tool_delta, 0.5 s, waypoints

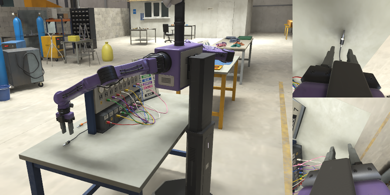R 321 459 2152, 0 100 5, 100 -1 6, 43. L -478 654 1420, 3 100 4, -93 1 37, 42. Base. Camera 729, -1 30 95, 100 2 0

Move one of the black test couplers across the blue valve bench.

R493500499500500500500 L499501507499505501500 B500500500
